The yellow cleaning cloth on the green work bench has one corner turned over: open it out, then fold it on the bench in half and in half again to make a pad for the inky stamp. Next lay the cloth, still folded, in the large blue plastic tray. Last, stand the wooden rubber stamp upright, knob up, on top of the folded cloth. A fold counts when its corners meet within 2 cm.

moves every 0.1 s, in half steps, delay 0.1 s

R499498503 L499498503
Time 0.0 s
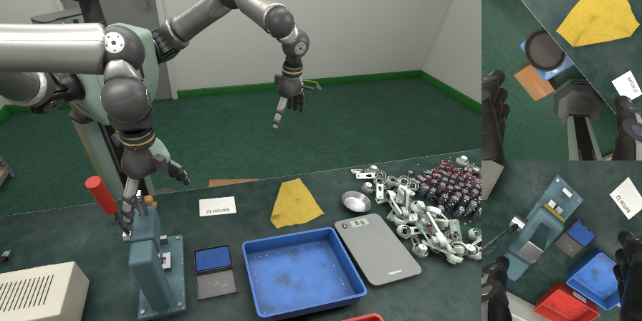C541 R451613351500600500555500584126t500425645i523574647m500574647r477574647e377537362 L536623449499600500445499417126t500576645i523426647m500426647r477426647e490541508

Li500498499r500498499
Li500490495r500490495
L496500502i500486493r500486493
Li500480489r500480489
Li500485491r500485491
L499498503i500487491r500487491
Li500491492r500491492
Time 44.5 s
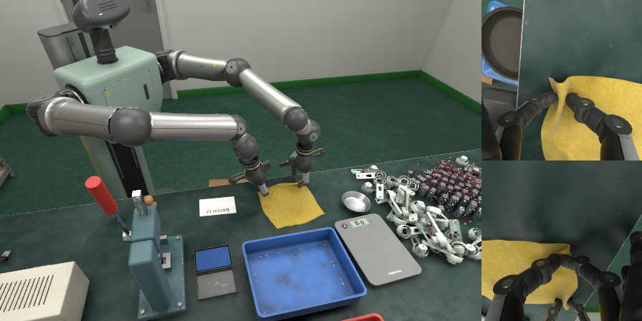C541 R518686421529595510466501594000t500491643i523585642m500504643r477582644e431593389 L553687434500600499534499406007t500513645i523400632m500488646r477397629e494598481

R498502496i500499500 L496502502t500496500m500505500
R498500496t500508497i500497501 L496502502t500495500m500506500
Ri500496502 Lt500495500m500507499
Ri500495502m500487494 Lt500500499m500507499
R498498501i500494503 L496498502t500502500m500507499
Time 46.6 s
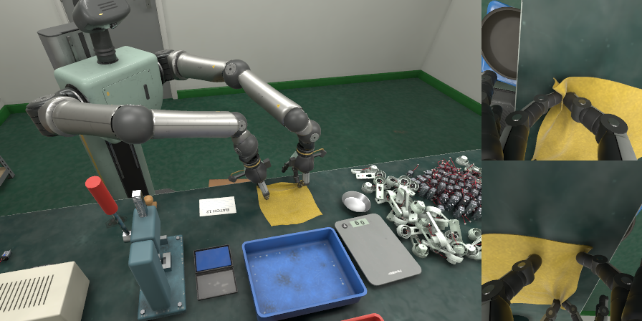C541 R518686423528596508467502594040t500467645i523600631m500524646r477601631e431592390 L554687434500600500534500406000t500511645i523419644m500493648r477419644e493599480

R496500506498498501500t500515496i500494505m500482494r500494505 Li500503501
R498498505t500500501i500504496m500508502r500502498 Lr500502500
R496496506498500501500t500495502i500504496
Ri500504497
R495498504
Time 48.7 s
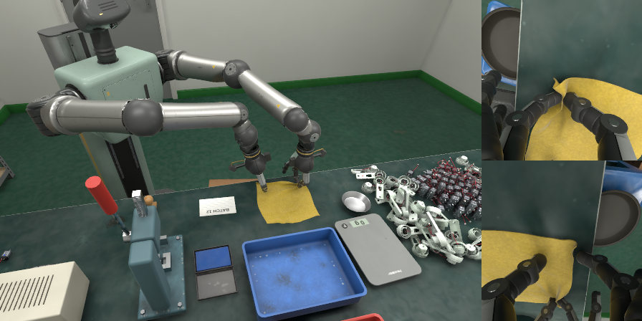C541 R518685431528596500481506598036t500472645i523602629m500525647r477595635e435593398 L554687434500600500534500406000t500511645i523422645m500493648r477423645e493599480

hold
R497508497498500501500
hold
R497506497m500502502
hold
R497502497t500503500m500500502r500507494
R497492497t500505500m500497501
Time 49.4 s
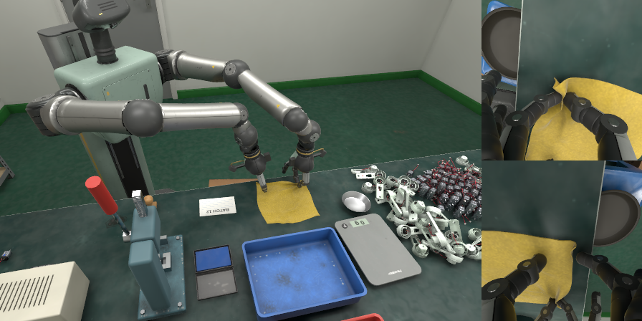C541 R518685431529596500481506598036t500472645i523602629m500525646r477595635e435593398 L554687434500600500534500406000t500511645i523422645m500493648r477423645e493599480

R497482497t500502500m500499501
R500480496500500500500t500505499i500499501m500493498
R503486492t500509497i500495504m500486496r500499500
R504496488t500501500i500501500m500498500r500503497
R504504488
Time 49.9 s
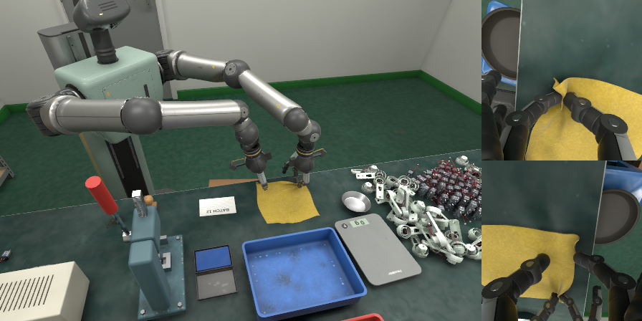C541 R519682429528596500481506598024t500478644i523601630m500519645r477599632e435591398 L554687434500600500534500406000t500511645i523422645m500493648r477423645e493599480

R501510493r500503498
R497514499r500503498
R496514502r500504496
R498510501r500503497
R497506499r500504497
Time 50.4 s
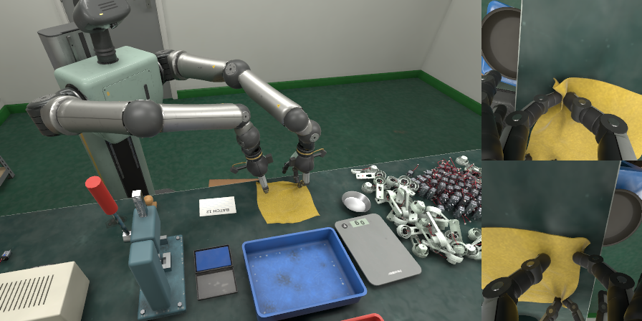C541 R520685428528596500481506598026t500477645i523602629m500521646r477600632e435593398 L554687434500600500534500406000t500511645i523422645m500493648r477423645e493599480

Rt500502500m500499501r500503497 L496500500
R498504496t500505500m500497501
R498504494
R499506492497500499500t500505500m500496501
R499506492t500505500m500495500
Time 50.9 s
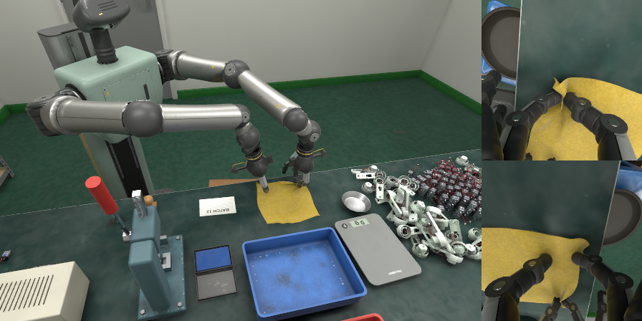C541 R520685428528596500481505598022t500480645i523602629m500519646r477602629e435593398 L554687433500600500534500406000t500511645i523422645m500493648r477423645e493599480

R498506490496502500500t500505500
R498506490t500505500m500495500
R499506492496500500500t500505500
R498506490t500505500m500496500
Rt500505500m500496501
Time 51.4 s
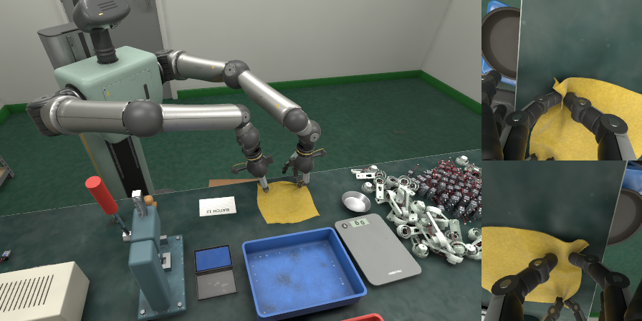C541 R520685427529596498481507598011t500487645i523602629m500515646r477602629e435593398 L554687433500600500534500406000t500511645i523422645m500493648r477423645e493599480

R496504491497500499500t500505500
R496504491496500500500t500505500m500497501
R499506492t500505500m500496500
R499506492t500505500m500495500
R497504493497500499500t500505500
